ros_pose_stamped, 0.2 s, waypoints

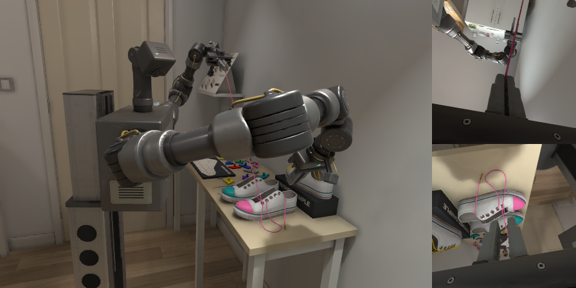R 516 -167 214, -23 54 -81, -92 -38 0, 12. L 342 305 535, 23 -90 -38, 97 25 0, 2. Base. Camera 228 -906 507, 7 97 -25, 100 -6 4
right_pose: {position: {x: 0.5159, y: -0.1673, z: 0.2137}, orientation: {x: -0.791, y: 0.529, z: 0.257, w: 0.170}}
right_gripper: {position: 0.0124}
left_pose: {position: {x: 0.3422, y: 0.3049, z: 0.5354}, orientation: {x: 0.509, y: 0.655, z: -0.342, w: 0.442}}
left_gripper: {position: 0.0025}
base: {forward: 0.0000, left: 0.0000, turn_left: 0.000}

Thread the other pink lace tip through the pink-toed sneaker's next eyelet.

right_pose: {position: {x: 0.5159, y: -0.1675, z: 0.2136}, orientation: {x: -0.791, y: 0.529, z: 0.257, w: 0.170}}
left_pose: {position: {x: 0.3431, y: 0.3029, z: 0.5306}, orientation: {x: 0.512, y: 0.658, z: -0.337, w: 0.437}}
left_gripper: {position: 0.0000}
